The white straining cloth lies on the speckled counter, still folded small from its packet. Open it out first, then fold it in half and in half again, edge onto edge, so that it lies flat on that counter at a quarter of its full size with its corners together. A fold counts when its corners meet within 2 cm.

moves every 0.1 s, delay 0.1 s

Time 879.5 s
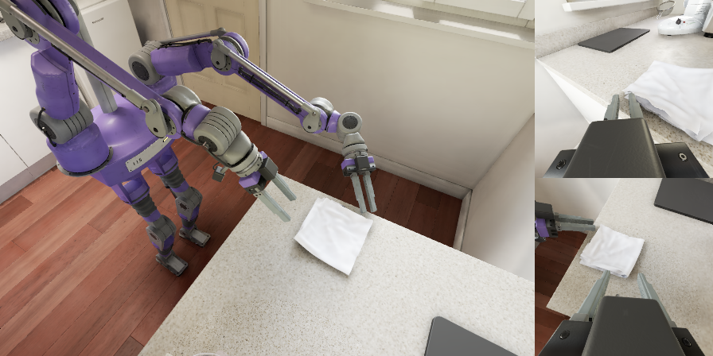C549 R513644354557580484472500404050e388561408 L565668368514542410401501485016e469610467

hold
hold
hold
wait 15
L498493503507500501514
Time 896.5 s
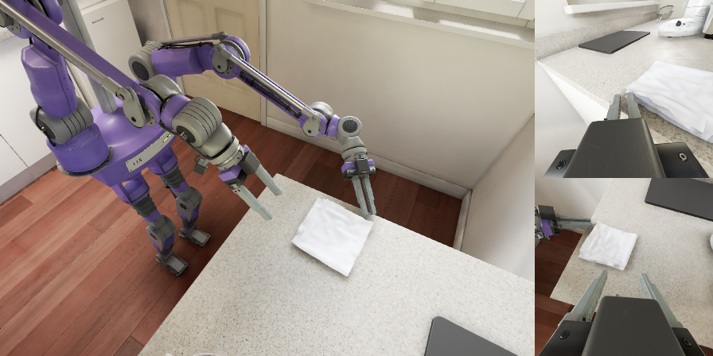C549 R504639353557580481467500406060e380557411 L565670368514538409401501485018e470612467

L499493505
hold
hold
L500500500
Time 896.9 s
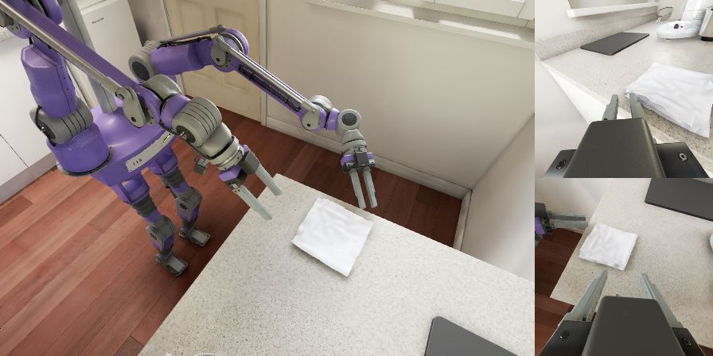C549 R504639353557580481467500406060e380557411 L565667370514539409401501485020e470608469

hold
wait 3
L498496499506499502500
L497491498512497503500
L495489497515497503500
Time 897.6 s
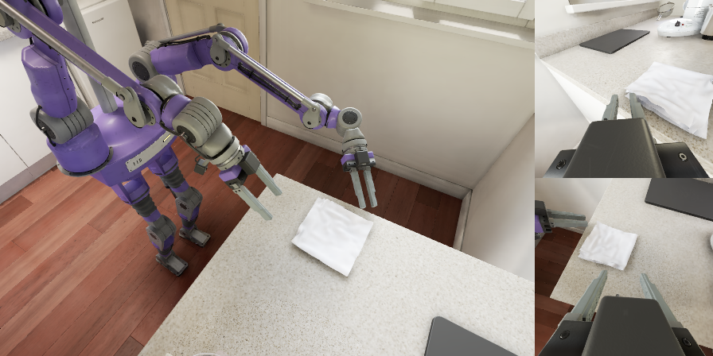C549 R504639353556580481467500406060e380557411 L564666370515544411401500484020e469607468

L495489497515497503500
L496489497514497503500
L496490497514497502500
L496490497514497502500
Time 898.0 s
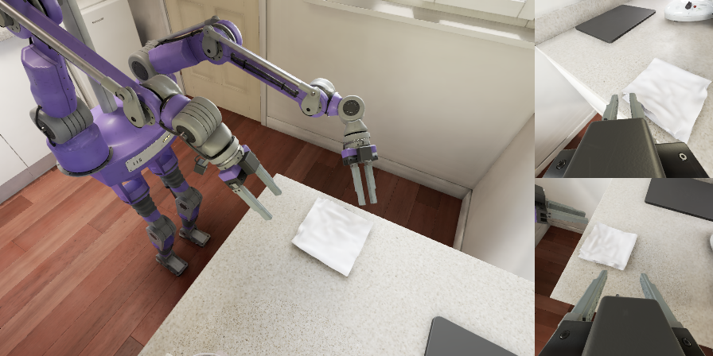C549 R504639353557580481467500406060e380557411 L562661369516562423402500480020e465601466

L497490498512497502500
L498494499507498502500
hold
hold
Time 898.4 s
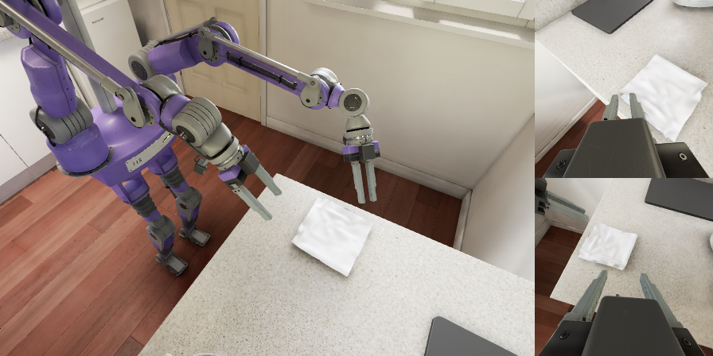C549 R503639353557580481467500406060e380557411 L561658368517573434403501476020e463601463

hold
hold
L495497508500499500540
L490493517500498500500
L486489526500497500500
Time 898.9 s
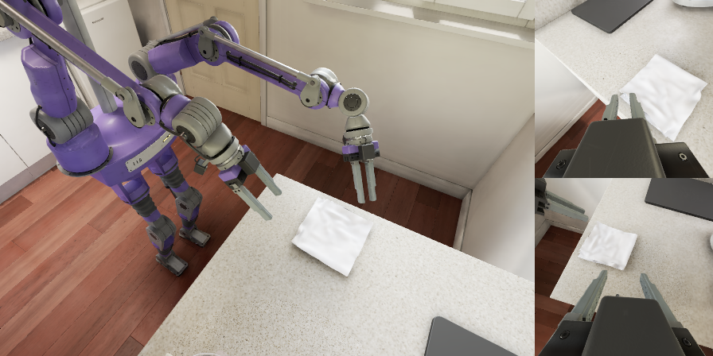C549 R504639353556580481467500406060e380557411 L560658369517573434403501476021e462599464

L482486532500496500500
L480484535500495500500
L479484536501495500500
L479485535501496500500
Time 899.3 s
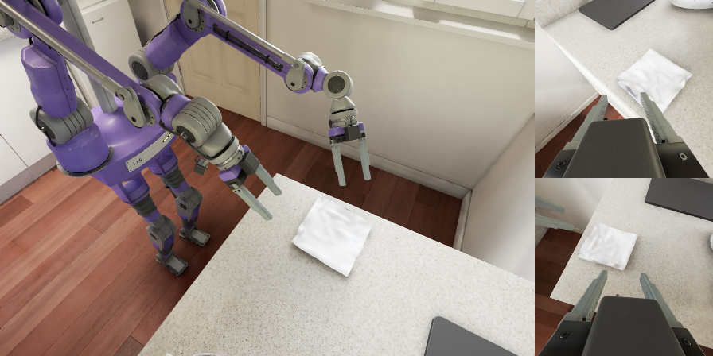C549 R504639353557580481467500406060e380557411 L553652382521572434405501470060e454581472

L481487532500496500500
L484489526500497500500
L488491521500497500500
L493495512
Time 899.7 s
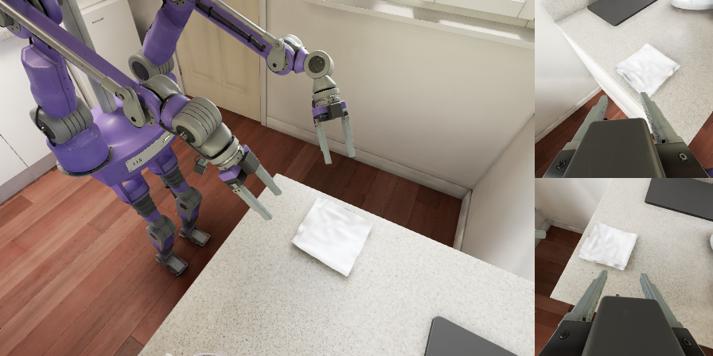C549 R503639353557580481467500406060e380557411 L545646396525572436407501465060e443569480

hold
L500500500
hold
hold
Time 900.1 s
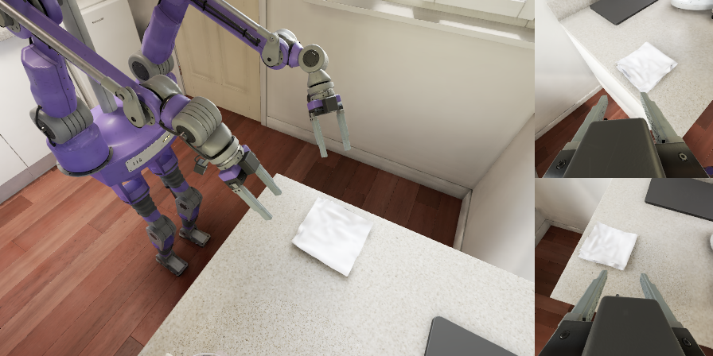C549 R504639353557580481467500406060e380557411 L544645399526572436407501463060e441566482

hold
hold
hold
hold
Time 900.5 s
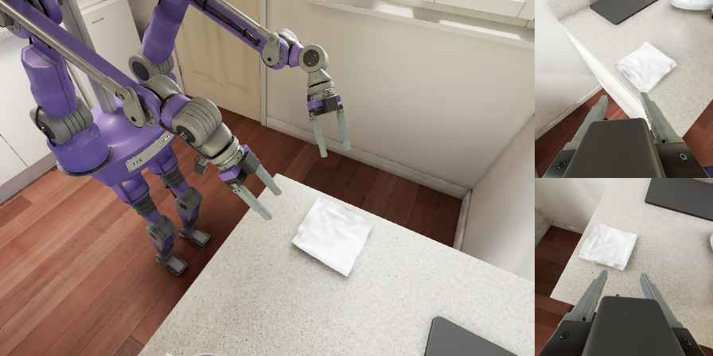C549 R504639353557580481467500406060e380557411 L543645399526573436407501463060e441566482

hold
hold
hold
hold
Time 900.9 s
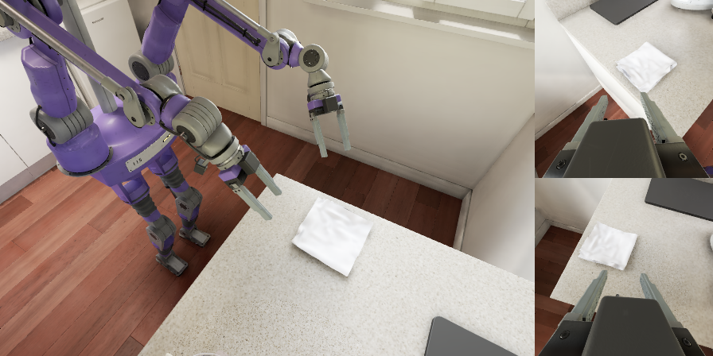C549 R504639353557580481467500406060e380557411 L544645399526573436407501463060e441566482

done
